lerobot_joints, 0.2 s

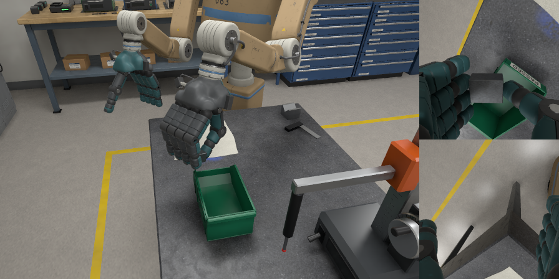R joints 26 -4 103 -2 -112 -168, 552 -153 66, 25 4 -97, -97 8 -24, 156, tips 0 -96 181, 43 93 184, 14 93 184, -14 93 184, -43 93 184. L joints 47 15 72 14 -96 -4, 724 252 124, 36 0 -93, -91 22 -35, 45, tips 0 33 179, 43 -38 183, 14 -38 183, -14 -38 183, -43 -38 183. Torso joints 597. Camera 1186 593 559, -69 -45 -57, -55 84 0
{"right_j1.pos": 26.2, "right_j2.pos": -3.9, "right_j3.pos": 102.7, "right_j4.pos": -1.9, "right_j5.pos": -112.4, "right_j6.pos": -167.8, "right_grip.pos": 100, "right_thumb_x.pos": 0.0, "right_thumb_y.pos": -95.9, "right_thumb_z.pos": 180.6, "right_index_x.pos": 42.7, "right_index_y.pos": 92.9, "right_index_z.pos": 183.7, "right_middle_x.pos": 14.2, "right_middle_y.pos": 92.9, "right_middle_z.pos": 183.7, "right_ring_x.pos": -14.2, "right_ring_y.pos": 92.9, "right_ring_z.pos": 183.7, "right_little_x.pos": -42.7, "right_little_y.pos": 92.9, "right_little_z.pos": 183.7, "left_j1.pos": 47.3, "left_j2.pos": 15.2, "left_j3.pos": 71.7, "left_j4.pos": 13.9, "left_j5.pos": -95.6, "left_j6.pos": -3.7, "left_grip.pos": 29, "left_thumb_x.pos": 0.0, "left_thumb_y.pos": 32.5, "left_thumb_z.pos": 179.2, "left_index_x.pos": 42.7, "left_index_y.pos": -37.9, "left_index_z.pos": 183.2, "left_middle_x.pos": 14.2, "left_middle_y.pos": -37.9, "left_middle_z.pos": 183.2, "left_ring_x.pos": -14.2, "left_ring_y.pos": -37.9, "left_ring_z.pos": 183.2, "left_little_x.pos": -42.7, "left_little_y.pos": -37.8, "left_little_z.pos": 183.1, "t1.pos": 597.4}

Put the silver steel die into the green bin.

{"right_j1.pos": 26.1, "right_j2.pos": -3.9, "right_j3.pos": 102.7, "right_j4.pos": -2.0, "right_j5.pos": -112.4, "right_j6.pos": -167.8, "right_grip.pos": 100, "right_thumb_x.pos": 0.0, "right_thumb_y.pos": -95.8, "right_thumb_z.pos": 180.6, "right_index_x.pos": 42.7, "right_index_y.pos": 92.8, "right_index_z.pos": 183.7, "right_middle_x.pos": 14.2, "right_middle_y.pos": 92.8, "right_middle_z.pos": 183.7, "right_ring_x.pos": -14.2, "right_ring_y.pos": 92.8, "right_ring_z.pos": 183.7, "right_little_x.pos": -42.7, "right_little_y.pos": 92.8, "right_little_z.pos": 183.7, "left_j1.pos": 42.9, "left_j2.pos": 15.9, "left_j3.pos": 77.4, "left_j4.pos": 12.4, "left_j5.pos": -90.3, "left_j6.pos": 6.2, "left_grip.pos": 19, "left_thumb_x.pos": 0.0, "left_thumb_y.pos": 20.9, "left_thumb_z.pos": 176.4, "left_index_x.pos": 42.7, "left_index_y.pos": -32.7, "left_index_z.pos": 182.3, "left_middle_x.pos": 14.2, "left_middle_y.pos": -32.7, "left_middle_z.pos": 182.3, "left_ring_x.pos": -14.2, "left_ring_y.pos": -32.7, "left_ring_z.pos": 182.3, "left_little_x.pos": -42.7, "left_little_y.pos": -32.7, "left_little_z.pos": 182.3, "t1.pos": 597.5}
